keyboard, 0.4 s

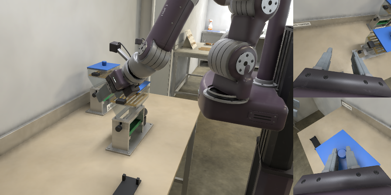R -46 285 1003, -57 65 -51, -66 1 75, 25. L -99 258 729, -55 67 50, 68 1 73, 56. Base. Camera 570, 2 34 94, 100 -6 0

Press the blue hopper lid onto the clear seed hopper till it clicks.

R> f9 x25
